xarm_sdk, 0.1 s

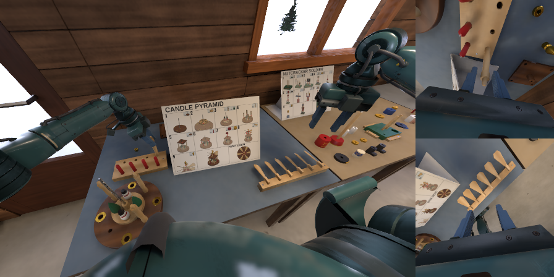R 329 -472 279, -1 0 -100, -57 -82 1, 50. L 598 79 121, 0 -34 -94, 100 0 0, 34. Base. Head -17 43. Camera 108 -24 548, 69 -21 -69, -29 -96 0
right.set_servo_cartesian([328.5, -471.9, 279.4, 179.7, 0.4, -34.5])
right.set_gripper_position(383)
left.set_servo_cartesian([598.2, 78.9, 121.3, 179.9, 20.0, 89.7])
left.set_gripper_position(260)
base.move(0.0, 0.0, 0.0)
head.move(-17.2, 43.4)

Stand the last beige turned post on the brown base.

left.set_gripper_position(113)
head.move(-17.3, 43.4)
